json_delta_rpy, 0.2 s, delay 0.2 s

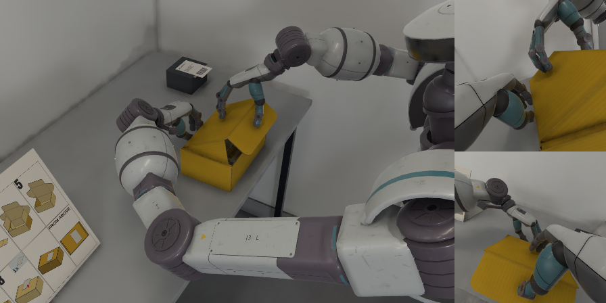R 607 -295 976, -7 30 -95, 100 1 -7, 90, tips 21 6 154, 30 111 155, 6 120 155. L 746 -254 880, -22 -34 -91, -9 94 -33, 16, tips 20 -54 151, 31 -90 155, 6 -90 155. Base. Camera 156 753 1810, 32 -69 -65, -89 -45 4

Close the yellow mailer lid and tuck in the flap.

{"right": {"position": {"x": 3.5, "y": 0.5, "z": 0.4}, "rotation": {"roll": 0.0, "pitch": -1.0, "yaw": 0.0}, "grip": 0.74}, "left": {"index": {"index_x": -1.1, "index_y": 0.0, "index_z": 0.0}}}
